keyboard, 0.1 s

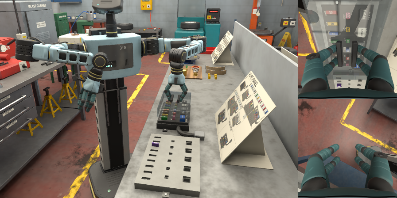R -298 454 962, -40 91 -14, -30 2 95, 37, tips 19 -27 131, 19 27 131, -19 27 131, -19 -27 131. L 135 488 1126, -1 100 0, 98 1 -20, 41, tips 19 27 130, 19 -30 131, -19 -29 131, -19 28 131. Base. Camera 1473, 0 40 92, 100 1 0

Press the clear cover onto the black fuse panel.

R> x1 L> d1 f5 x15
